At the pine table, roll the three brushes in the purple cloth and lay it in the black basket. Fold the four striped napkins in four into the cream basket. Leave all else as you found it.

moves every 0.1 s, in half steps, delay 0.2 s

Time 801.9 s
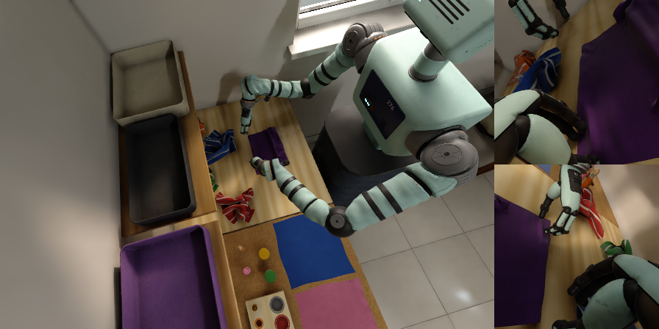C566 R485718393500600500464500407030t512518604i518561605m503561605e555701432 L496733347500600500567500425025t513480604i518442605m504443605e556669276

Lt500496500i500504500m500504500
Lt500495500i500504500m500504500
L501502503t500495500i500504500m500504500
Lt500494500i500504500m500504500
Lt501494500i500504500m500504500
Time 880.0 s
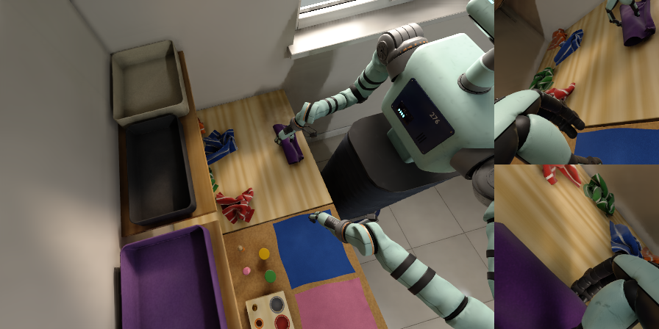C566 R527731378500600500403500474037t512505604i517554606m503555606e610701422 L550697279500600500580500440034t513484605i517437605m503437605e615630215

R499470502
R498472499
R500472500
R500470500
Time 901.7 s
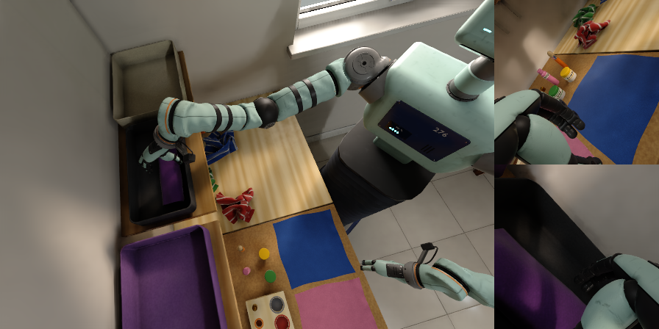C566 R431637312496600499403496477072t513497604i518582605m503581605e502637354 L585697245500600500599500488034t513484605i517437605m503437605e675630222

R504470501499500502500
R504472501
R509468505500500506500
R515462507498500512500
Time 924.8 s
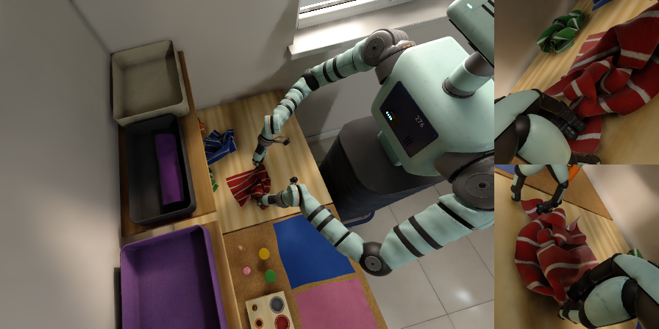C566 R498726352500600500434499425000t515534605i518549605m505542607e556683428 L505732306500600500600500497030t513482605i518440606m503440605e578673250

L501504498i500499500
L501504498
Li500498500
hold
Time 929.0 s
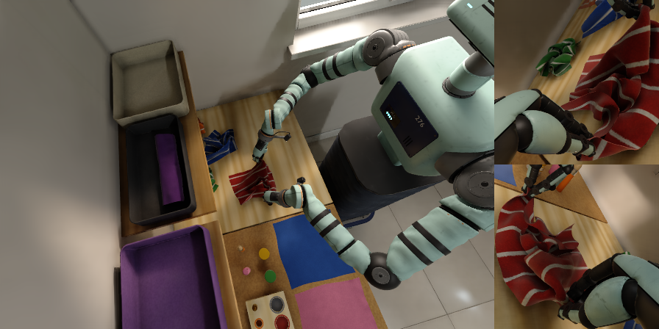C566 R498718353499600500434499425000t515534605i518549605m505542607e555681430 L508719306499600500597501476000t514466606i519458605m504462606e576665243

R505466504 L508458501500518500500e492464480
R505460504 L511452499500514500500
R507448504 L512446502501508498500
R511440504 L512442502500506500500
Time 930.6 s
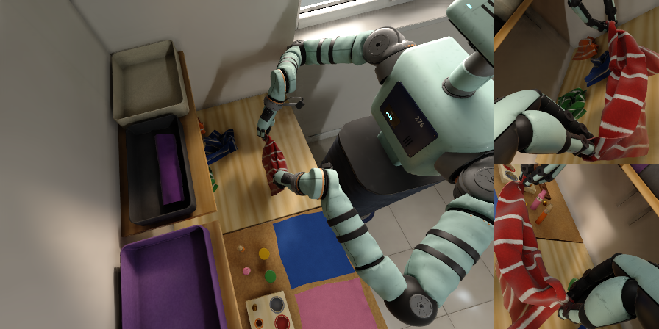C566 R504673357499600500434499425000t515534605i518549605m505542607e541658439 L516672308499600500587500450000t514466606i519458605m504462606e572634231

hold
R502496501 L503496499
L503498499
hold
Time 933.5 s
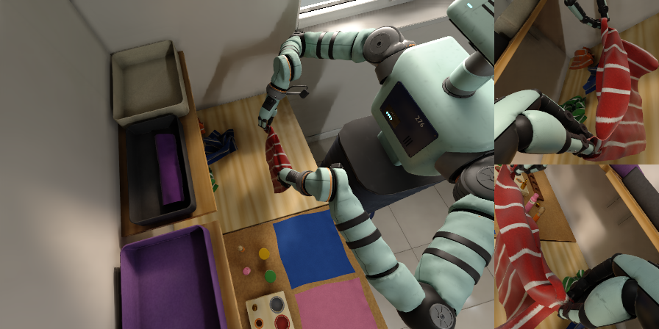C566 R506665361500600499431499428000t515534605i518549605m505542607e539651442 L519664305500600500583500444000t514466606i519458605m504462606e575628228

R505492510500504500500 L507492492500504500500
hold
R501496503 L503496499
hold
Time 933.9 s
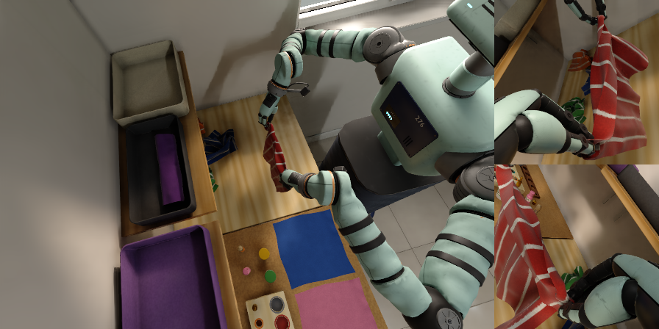C566 R506663363500600499428499431000t515534605i518549605m505542607e540649444 L520662303500600500581500441000t514465606i519459605m504462606e577627226

hold
hold
hold
hold
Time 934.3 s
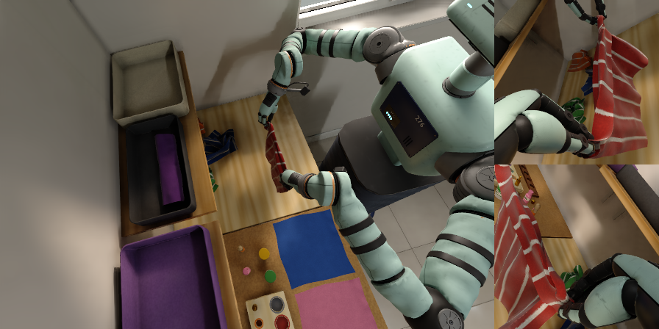C566 R506663363500600499428499431000t515535605i518549605m505542607e540649445 L520662303500600500580500441000t514465606i519459605m504462606e577627226

hold
hold
hold
hold
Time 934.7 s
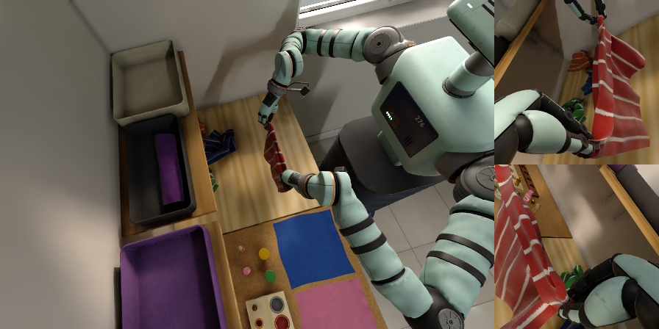C566 R506663363500600499428499431000t515535605i518549605m505542607e540649445 L520662303500600500580500441000t514465606i519459605m504462606e577627226

hold
hold
hold
hold
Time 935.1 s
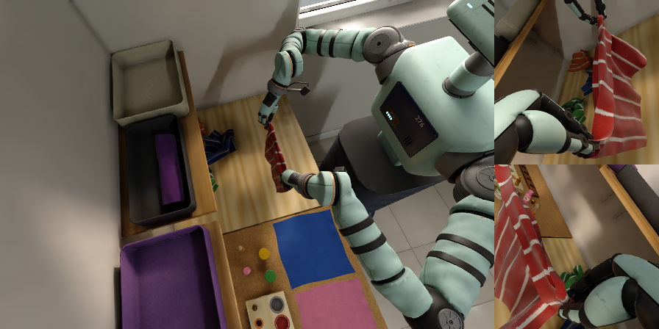C566 R506663363500600499428499431000t515535605i518549605m505542607e540649445 L520662303500600500580500441000t514465606i519459605m504462606e577627226

R502494501500498500500 L503496497500504500500
R501492503500496500500 L504494495500506500500
R501492504500494500500 L504494495500506500500
R501492503500494500500 L504492495
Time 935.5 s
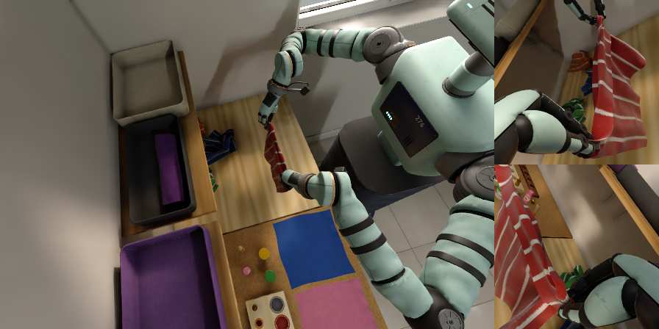C566 R506663363500600499428499431000t515535605i518549605m505542607e540649445 L520662303500600500580500440000t513465606i519459605m504462606e577627226

R503492503500494500500 L504492493500504500500
R503492503500494500500 L504492493499506502500
R501492504500494500500 L504494495500506500500
R501492504500494500500 L504494495500506500500m500504497
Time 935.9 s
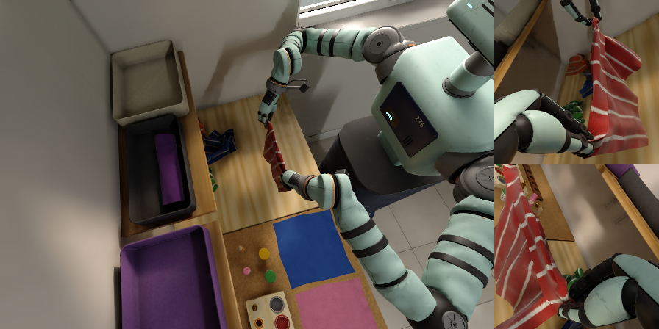C566 R506662364500600499431500428000t516535605i518550605m505542607e541648445 L521661302500600500577500437000t514464606i519459605m504462606e578626225

L503494497
hold
Rm499494497
hold
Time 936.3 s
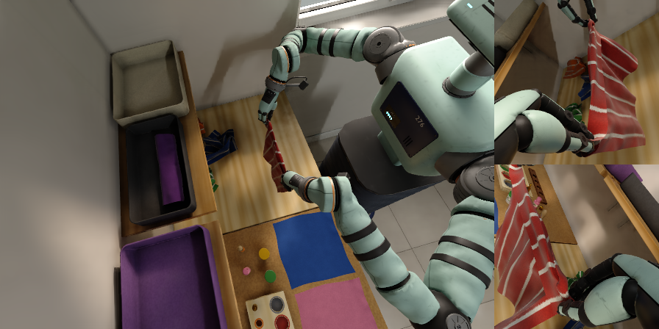C566 R506661365500600499434500425000t517536604i518551605m505541606e541648446 L521660301500600501575501434000t514463605i519458606m504462605e579626225

hold
hold
hold
hold
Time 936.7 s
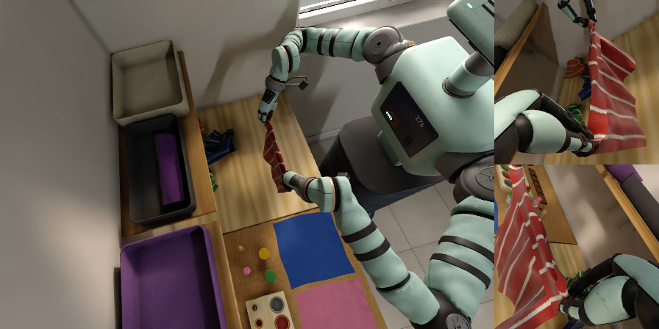C566 R506661365500600499434500425000t517538604i518552605m503537604e541648446 L521660301500600500575501434000t514463605i519458606m503462605e579626225

hold
hold
hold
hold
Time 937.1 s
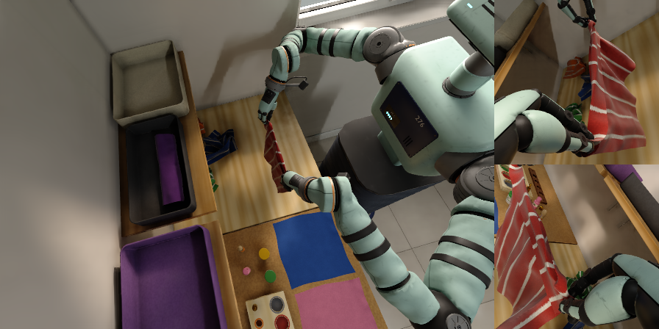C566 R506661365500600499434500425000t517539604i518552605m503535604e541648446 L521660301500600500575501434000t514463605i519458606m503462605e579626225

hold
hold
hold
hold
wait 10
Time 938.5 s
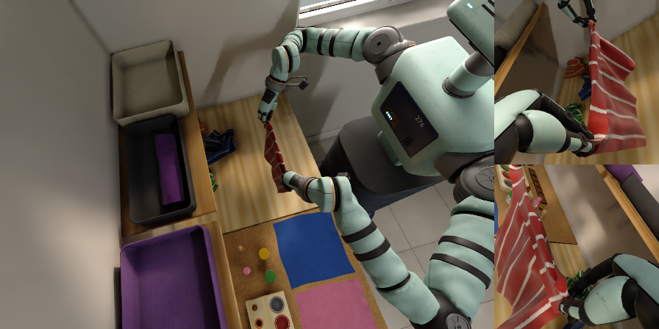C566 R506661365500600499434500425000t517539604i518552605m503535604e541648446 L521660301500600500575501434000t514463605i519458606m503462605e579626225

hold
hold
R485506495502502501500 L483498494500498500500
R468512489502506501500 L466500488500496500500
R458514486500506500500e487522470 L460500488500494500500
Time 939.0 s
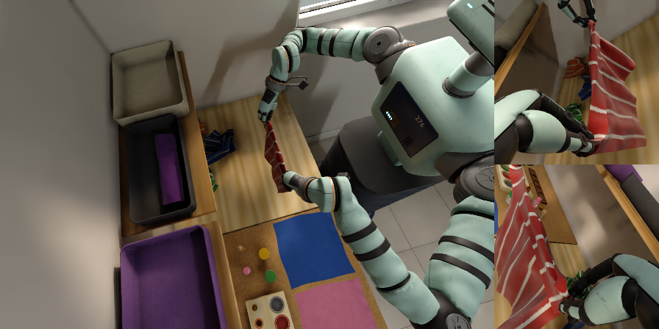C566 R505661365500600499434500425000t517539604i518552605m503535604e541648446 L520660301500600500575501434000t514463605i519458606m503462605e579626225

R458514486499506502500 L458500488500494500500
R460514487499506502500 L460500488500494500500
R460514487499506502500 L461500489499494502500
R463514485499506502500 L461500489499494502500
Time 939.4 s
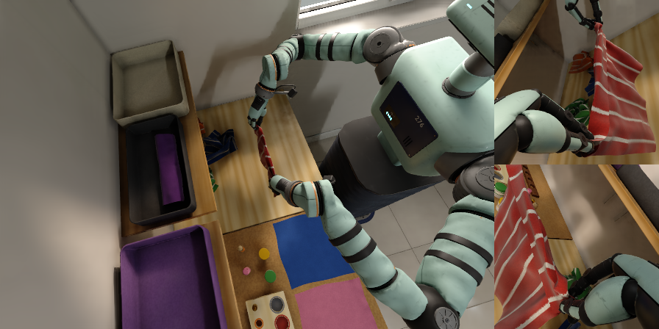C566 R496665362500600500430500428000t517539604i518552605m503535604e538651440 L511661298501600501578500437000t514463605i519458606m503462605e576627227

R463514485499506502500 L460500488499494502500
R464518488499506502500 L463506490
R468524489502504501500 L467512491
R470526488502504501500 L469516492
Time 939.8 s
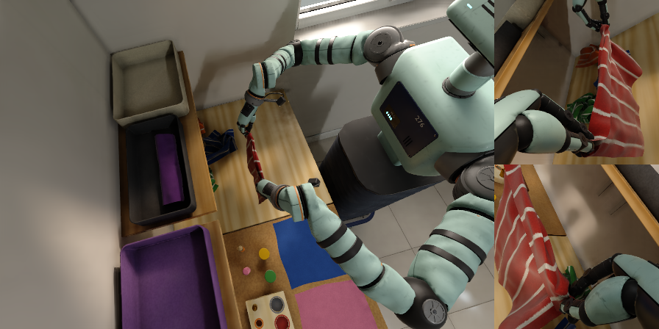C566 R487669358500600499427500431000t516539604i518552605m503535604e536654434 L502662296500600501580500440000t514463605i519458606m503462605e572628230

R472524490499506502500 L471516492
R472524490499506502500 L470516494
R472524490499504502500 L471514492
R469524492499504502500 L471516492
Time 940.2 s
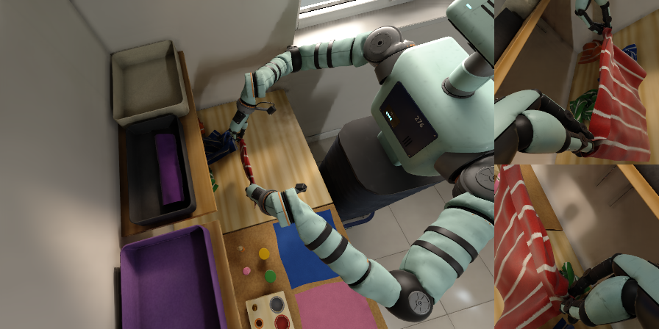C566 R480675356500600500425500434000t516539604i518552605m503535604e534656429 L494666294500600501580500440000t514463605i519458606m503462605e569631234

R469524492499504502500 L471518492
R470524490499504502500 L471516492
R473522491500506500500 L473516493
R491518497e501514484 L491516497
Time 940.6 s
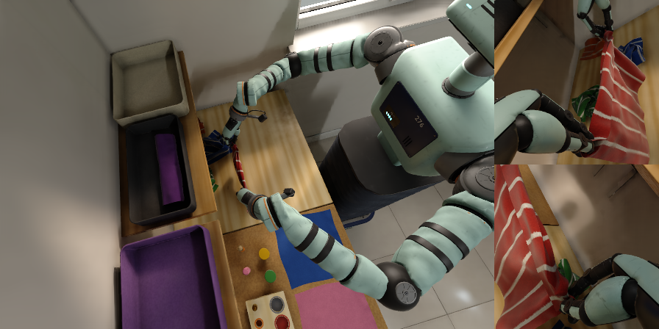C566 R473681354500600499423500436000t516539604i518552605m503535604e533659424 L487671293500600501580500440000t514463605i519458606m503462605e566634237

R510516501 L508514503
R518514504501500503500 L516514503
R518514504 L518514504
R516516503 L518516504
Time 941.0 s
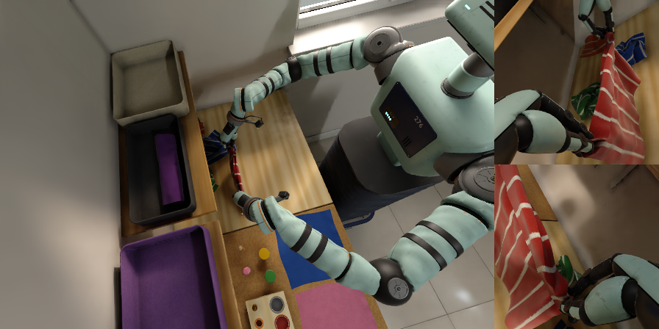C566 R471686353500600500422500438000t516539604i518552605m503535604e534661421 L485675292500600501580500440000t514463605i519458606m503462605e565636239

R517518506 L518518502
R525522506500502500500 L526522505
R532526505 L533528507
R538528507500502500500 L537530510
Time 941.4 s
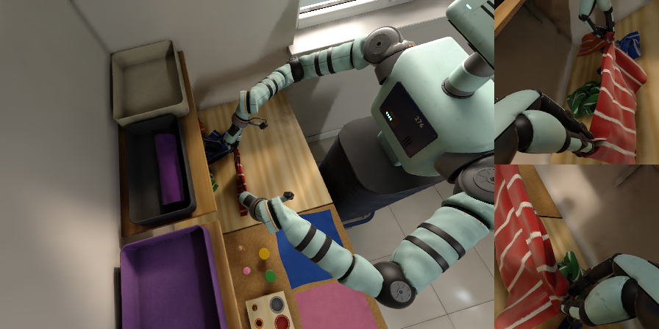C566 R475691354500600500422500438000t516539604i518552605m503535604e536664424 L489679293500600500580501440000t514463605i519458606m503462605e567639238

R539528509500504500500 L537530510
R537528510500504500500 L537528508
R537528510500504500500 L537530508
R537530508500504500500 L537530508
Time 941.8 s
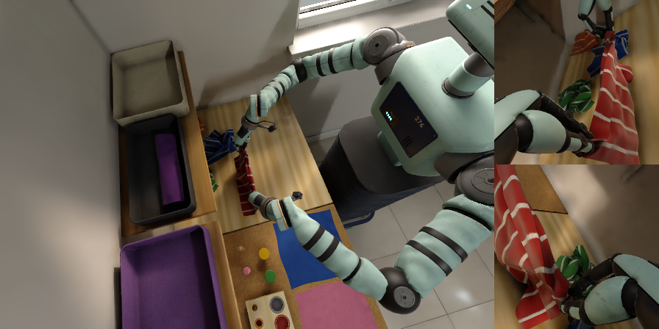C566 R482697356499600500420499440000t516539604i518552605m503535604e541669428 L497686295499600500580501440000t514463605i519458606m503462605e571643235

R537530508500504500500 L537530508
R537528508501504498500 L537530508
R537528508501504498500 L537530508
R537528510 L537530508
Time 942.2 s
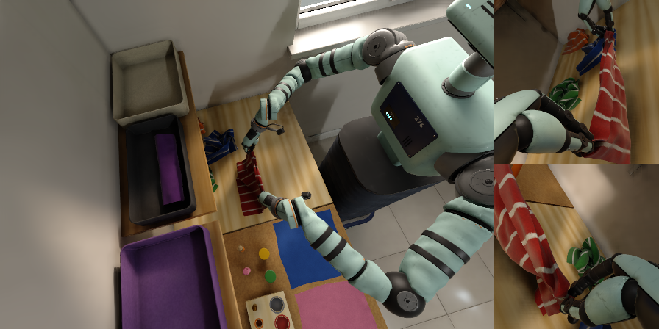C566 R490705358499600500418499443000t516539604i518552605m503535604e548674431 L504694297499600500580501440000t514463605i519458606m503462605e575647232

R535526510500502500500 L537532508
R531522508 L535530510
R527516507 L535528510
R525512506 L535528508
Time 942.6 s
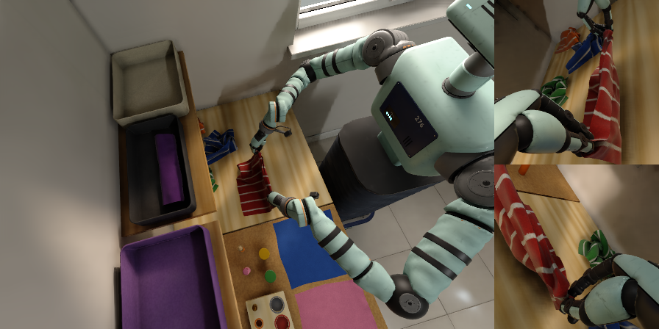C566 R498711360500600500417500444000t516539604i518552605m503535604e554678435 L512701299499600500580501440000t514463605i519458606m503462605e580652230

R526510505 L535526508
R525510506 L535526508
R525512506 L536528506
R525512506 L535528508
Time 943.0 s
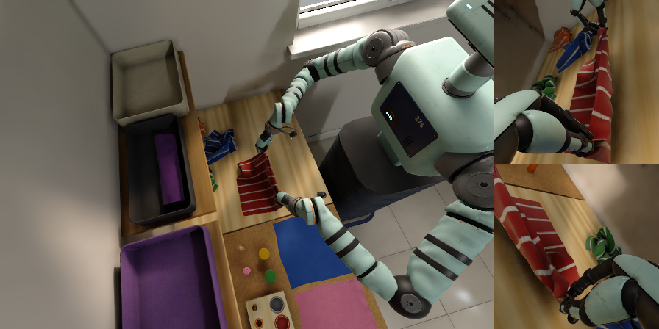C566 R503714361500600500417500444000t516539604i518552605m503535604e558680437 L520708301500600500580501440000t514463605i519458606m503462605e584657230

R527510507 L535528508
R527510507 L535528510
R525512506 L535528510
R525512506 L535528508
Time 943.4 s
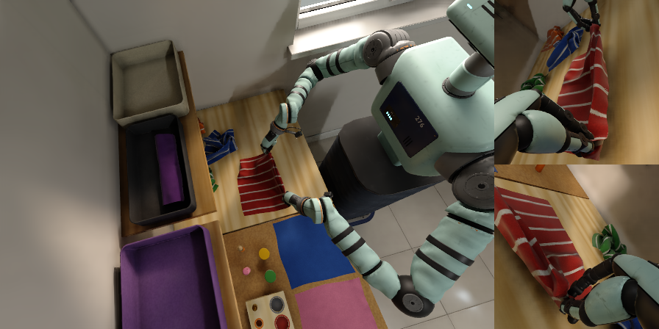C566 R509717362500600500417500444000t516539604i518552605m503535604e563681439 L527715302500600500580501440000t514463605i519458606m503462605e589662229

R525512508 L535528508
R525512508 L535528508
R523510506 L533526507
R516504503 L520516505
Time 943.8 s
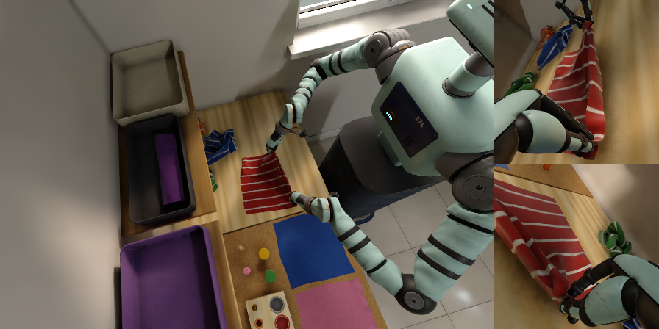C566 R514721364500600500417500444000t516539604i518552605m503535604e567683441 L535722304500600501580501440000t514463605i519458606m503462605e594667230

hold
L502498501
hold
R502498501
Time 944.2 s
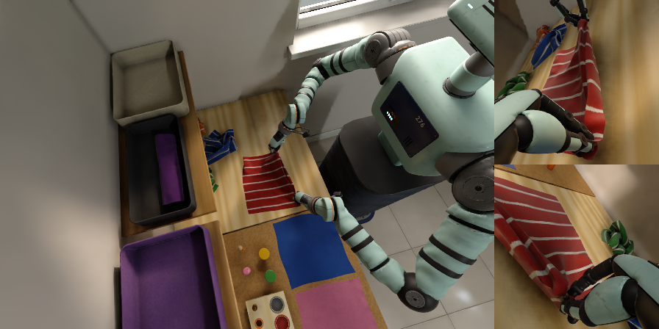C566 R516722364500600500417500444000t516539604i518552605m503535604e570683442 L538725305500600501580501440000t514463605i519458606m503462605e597670230

hold
hold
R500500500 L503500499
R496504499
R495506496 L502502501
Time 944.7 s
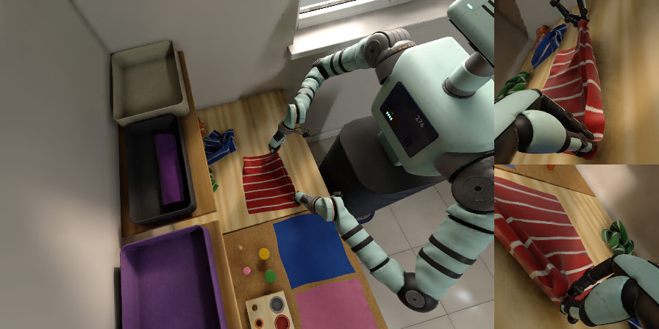C566 R516722365500600500417500444000t516539604i518552605m503535604e570683442 L538725305500600501580501440000t514463605i519458606m503462605e597670230

R497506497 L502502501
R497504497 L504502501
R497504497
R497504497 L504500501
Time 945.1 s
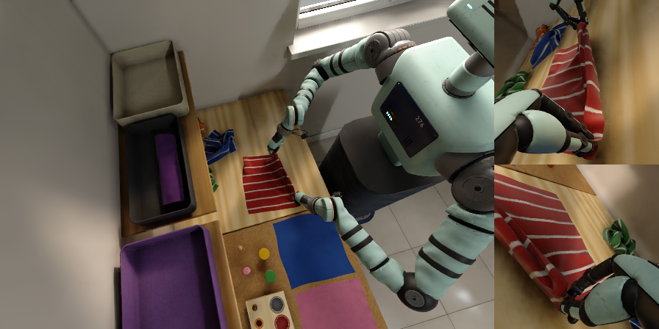C566 R515724364500600500417500444000t516539604i518552605m503535604e569684442 L538726305500600500580501440000t514463605i519458606m503462605e597670231

R497504497 L504502501
hold
hold
hold
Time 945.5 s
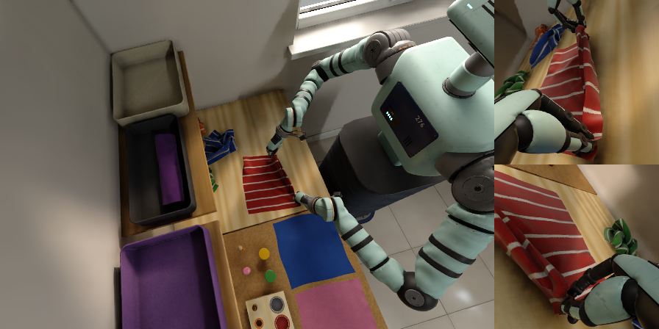C566 R514725363500600500417500444000t516539604i518552605m503535604e569684440 L538727305500600500580501440000t514463605i519458606m503462605e598671231

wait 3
R502498501t498505498i500494498m500503500
Rt497492500i500502499m500514502
Rt497480501i500509500m499521502
Rt498478501i500512501m500522502
Rt499481501i500510501m500514500
Rt499490500m501510500
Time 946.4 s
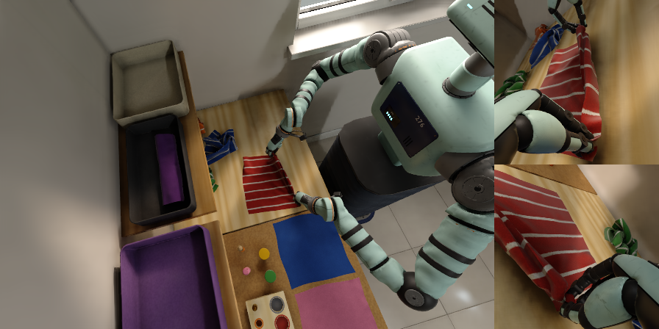C566 R514726363500600500417500444004t514533604i518554605m503546605e569684440 L538727305500600500580501440000t514463605i519458606m503462605e598671231

hold
hold
hold
hold
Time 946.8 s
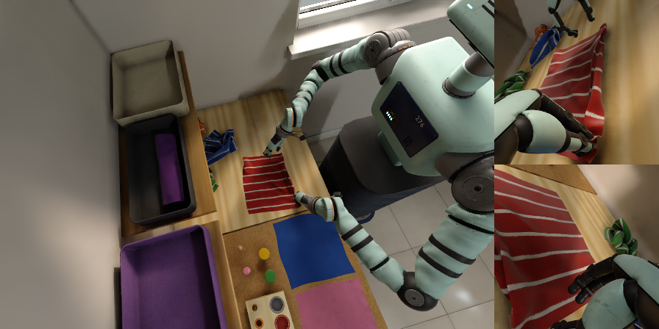C566 R514726363500600500417500444035t513515605i518563606m504562606e569684440 L538727305500600500580501440000t514463605i519458606m503462605e598671231

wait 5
R502486507500498500500
R504474512500494500500
R504470512498492499500
R504470514500492500500
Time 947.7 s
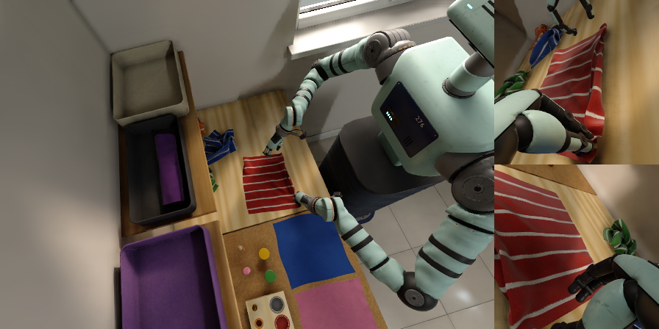C566 R514724364500600500418500443036t512515605i518564606m504563606e569684441 L538727305500600500580501440000t514463605i519458606m503462605e598671231

R504470514500494500500
R502472511500494500500
R502482507
R503492503500498500500
